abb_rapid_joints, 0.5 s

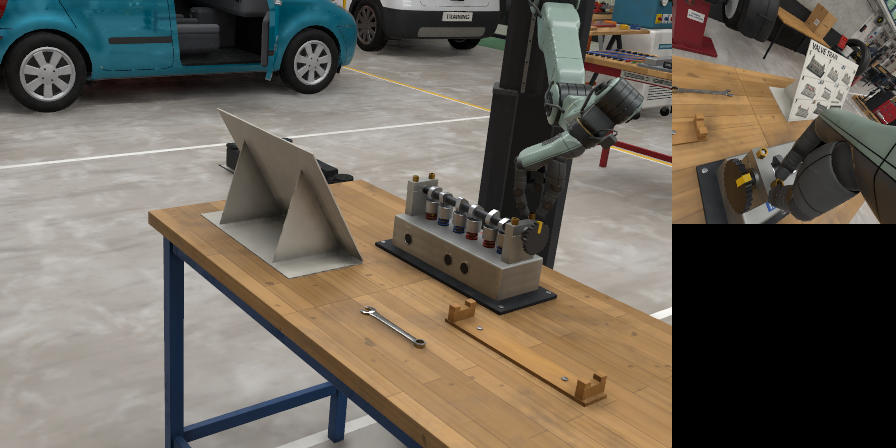R joints -11 52 58 -40 -114 88, 759 4 1048, 0 0 -100, -5 -100 0, 2, tips 19 41 149, 22 70 151, 8 54 76, -14 52 67. Torso joints 703. Base. Camera 2314 -58 1549, -92 -20 -35, -23 97 7
MoveAbsJ [-10.9,51.9,57.9,-39.7,-113.7,88.3], vmax, fine, tool0;
g_MoveTo 1.5;
Set_thumb [19.3,41.5,149.1];
Set_index [21.7,69.8,150.6];
Set_middle [8.2,54.3,76.0];
Set_ring [-13.8,52.2,67.0];
Set_torso [703.3];
Set_base [0.0,0.0,0.0];

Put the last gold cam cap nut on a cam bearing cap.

MoveAbsJ [-10.8,51.8,57.9,-39.6,-113.6,88.3], vmax, fine, tool0;
g_MoveTo 9.3;
Set_thumb [20.1,35.1,148.1];
Set_index [20.5,76.6,149.5];
Set_middle [8.2,53.4,79.0];
Set_ring [-13.8,50.2,71.0];
